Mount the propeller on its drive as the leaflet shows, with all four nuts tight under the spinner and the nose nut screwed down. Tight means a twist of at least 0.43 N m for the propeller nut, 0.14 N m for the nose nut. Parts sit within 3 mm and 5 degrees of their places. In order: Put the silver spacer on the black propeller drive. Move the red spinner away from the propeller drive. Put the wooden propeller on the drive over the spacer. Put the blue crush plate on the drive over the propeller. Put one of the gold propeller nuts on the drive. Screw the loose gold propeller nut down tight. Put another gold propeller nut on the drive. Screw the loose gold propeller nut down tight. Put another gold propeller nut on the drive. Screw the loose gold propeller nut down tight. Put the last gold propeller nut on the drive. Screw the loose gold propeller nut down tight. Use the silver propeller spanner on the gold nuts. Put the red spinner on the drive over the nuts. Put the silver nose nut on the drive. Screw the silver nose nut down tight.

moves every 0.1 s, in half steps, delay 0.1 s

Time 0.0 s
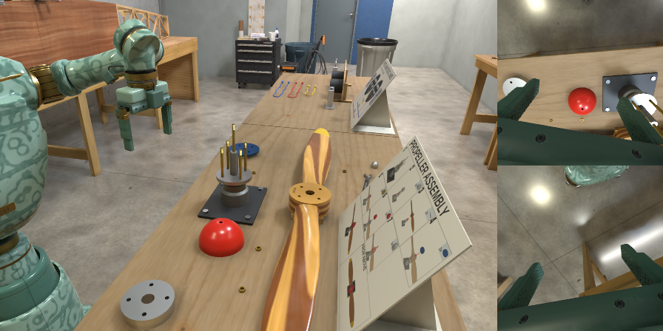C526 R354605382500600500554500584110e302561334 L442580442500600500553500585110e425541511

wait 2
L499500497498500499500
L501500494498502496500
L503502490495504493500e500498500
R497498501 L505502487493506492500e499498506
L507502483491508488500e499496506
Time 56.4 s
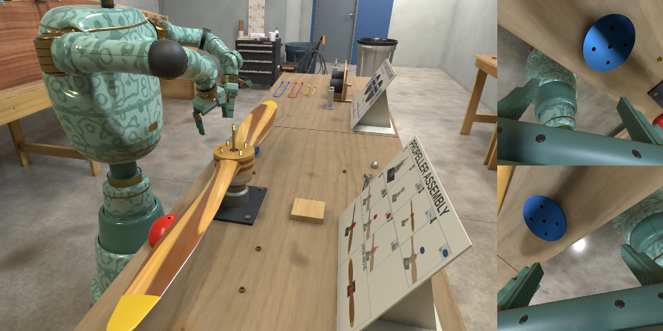C526 R471611550509595531422526443110e453539465 L480617588493595468541474413110e451549669

R504562525497594530500 L503546515517406526500
R506558526496594528500 L503544515517406523500
R506552522496584523500e500546544 L502538513517416519500
R505546516496572519500e498538536 L502530513514428515500
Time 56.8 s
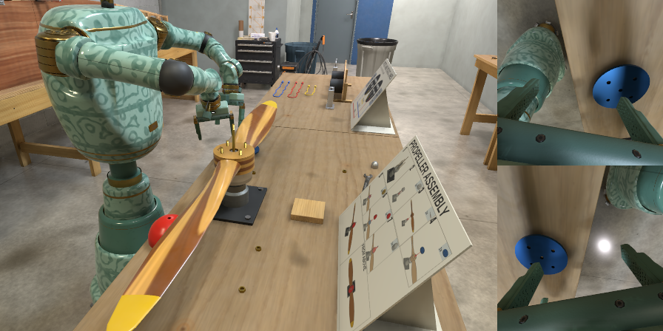C526 R472623555507597524400508497110e454549472 L481625591495597475586492450110e452552668

R503534511498552512500 L502522508508448509500
R501522507499536506500e495530513 L501514507506464506500
R500510504499518502500e495520504 L500506504502482504500
hold
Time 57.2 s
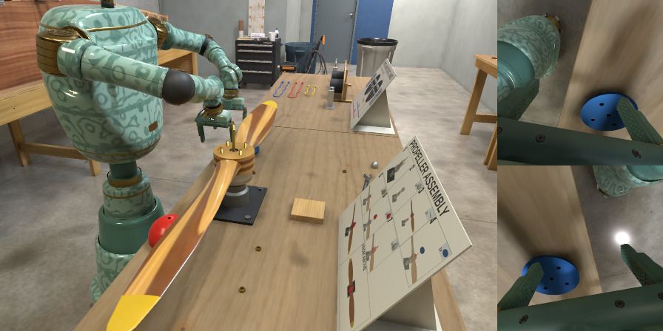C526 R472629557507598520405500531110e453557478 L481630593496598480598500482110e452555667

hold
hold
R504510498 L504508498
R507522495 L509520496
R513536493 L515534494
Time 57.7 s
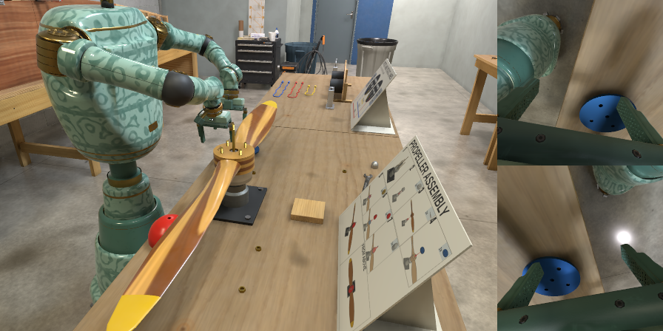C526 R473631557507598519405501531110e453559478 L482631593496598480598500482110e453556666

R518544492 L518544492
R522546489 L523546492
R527542488 L528540491
R535528490 L535528487
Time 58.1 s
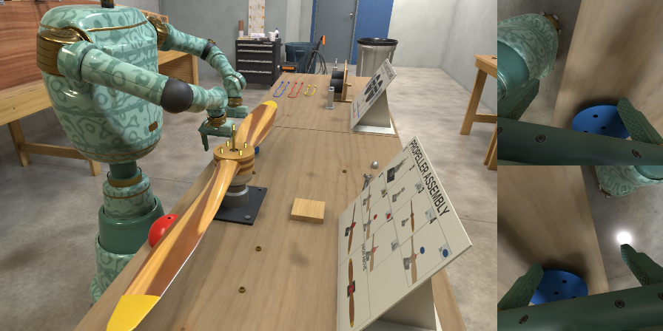C526 R476639556507598519405500531110e452563479 L485639592496598480598501482110e455560663

R541516496 L538516485
R536506502 L530506483e522506478
R525502509 L517502482
R512498511 L504500484
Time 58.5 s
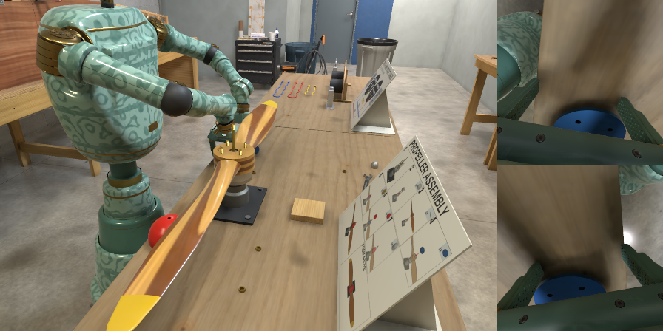C526 R484643555507598519405500531110e451565482 L492643589495598479598501482110e459563658

R500498512 L494500490
R486498508 L483500497
R475500507 L473500503
R471500507 L469498506
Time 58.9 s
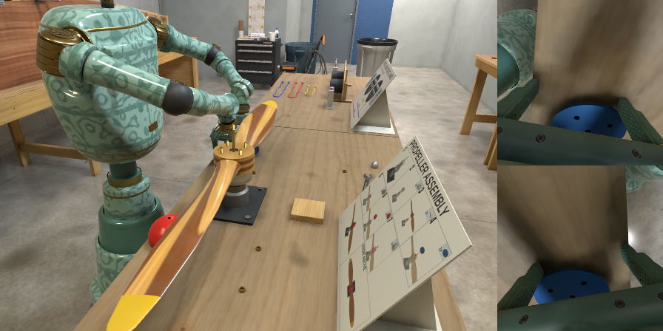C526 R484643557507598519405500531110e451566484 L492643586496598480598501482110e460564657

R470498508 L471496507
R478498506 L481498505
hold
R506500497 L505500498
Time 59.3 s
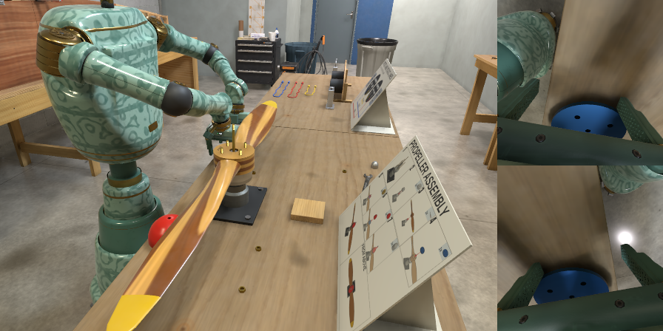C526 R479643558507598519405501532110e451566483 L487643588496598480598500482110e458563659

R516500493 L515500497
R523500497 L521500491
R524498502 L521498487
R522498506 L518498485
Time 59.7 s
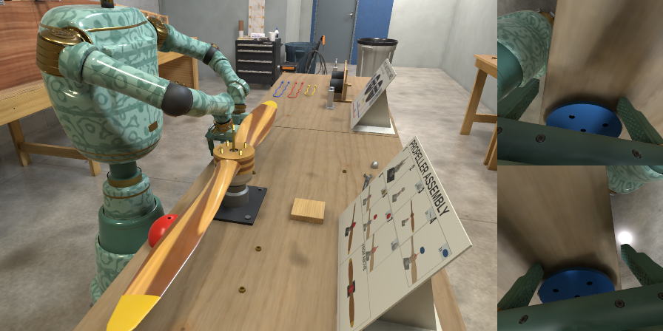C526 R482643557507598519405501531110e451566484 L489643587496598480598501482110e459564658

R517500503500500500477 L511498488501500498477
R510500503
hold
R500498504 L499500497
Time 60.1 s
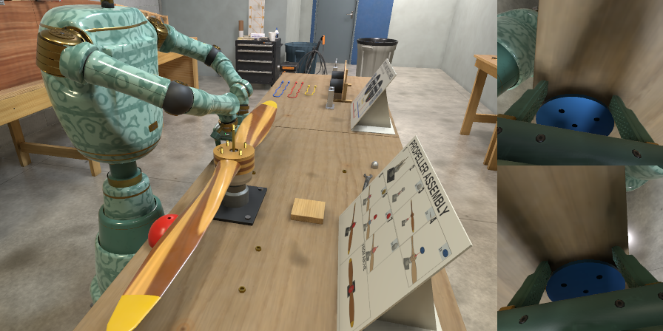C526 R486643558507598520405500531087e451566486 L492643585496598480598500482087e461565656

R499498506 L498500495
R501498507 L498500492
R502500505 L498498492
R502500505
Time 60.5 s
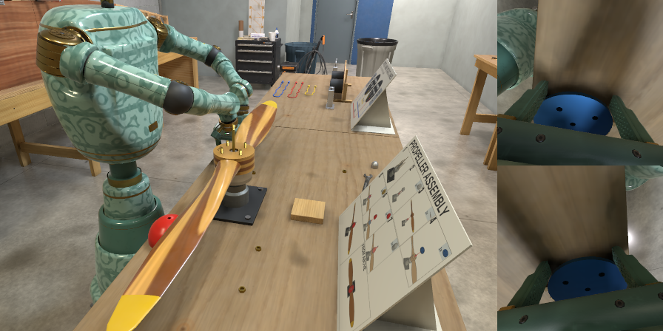C526 R486643559507598519405500531087e451566487 L492643584497598480598500482087e461565655

hold
hold
R497494505 L493496496
R491488504 L488488498
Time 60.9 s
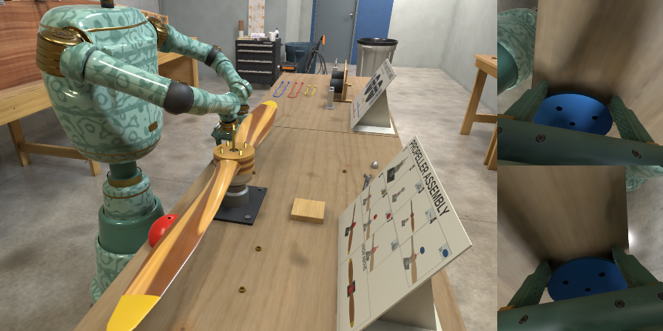C526 R486643559506598519405500531087e451566488 L492643584497598480598500482087e461565655

R479474504 L477474496
R469460501 L467460493
R465438492 L463440484
R467418481e514446455 L465424473
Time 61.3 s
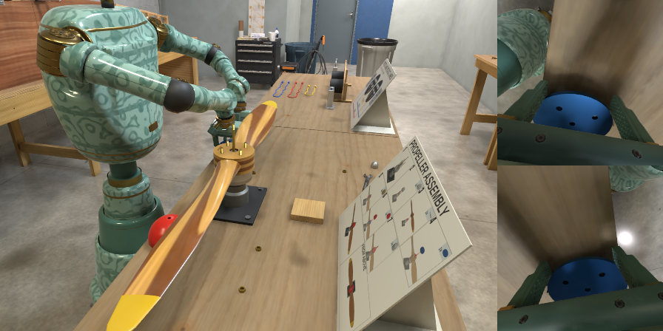C526 R482639559507598519405500532087e452563485 L488639584497598480598500482087e460563657

R472402468 L472406461497500501500
R478398458502498501500 L476396452e527468485
R484392452 L483390445
R485392450 L488392440499500502500
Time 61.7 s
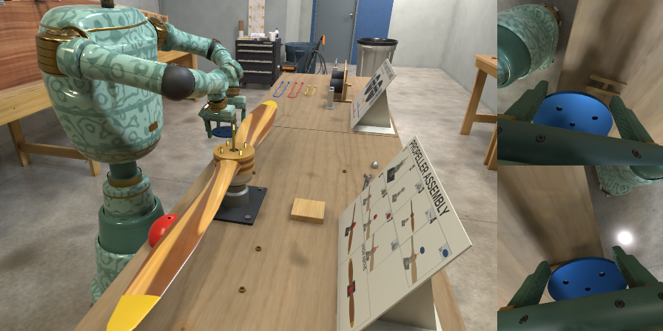C526 R476621553507598519405501531087e454551474 L483621578497598480599499483087e463558657

R489398446502498501500 L491400435
R497408441 L495410431497498501500
R504422429502496501500 L501422418
R508432417 L504430403
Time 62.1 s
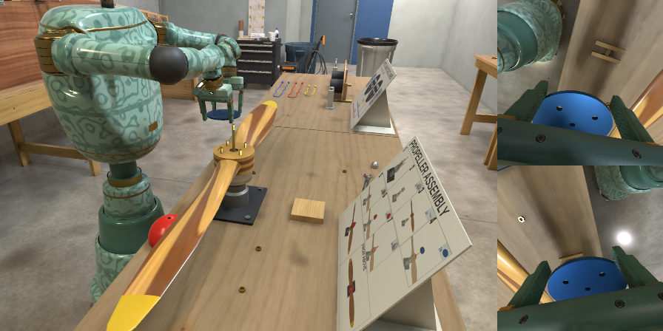C526 R475598539507598519405501531087e451536457 L481599564497598481599500484087e475551644

R512446406 L507442394
R516452399 L511448387
R517456397 L512452385
R518456395 L514454386
